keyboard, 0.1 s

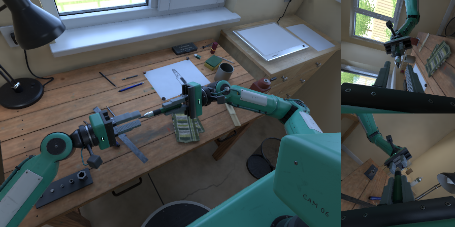R 57 478 368, -88 0 -48, -24 -86 44, 14. L -34 479 319, 87 0 49, 4 100 -7, 33. Base. Camera 699, 11 80 59, 99 -14 0

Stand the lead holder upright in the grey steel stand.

R> a6 f1 s3 x14
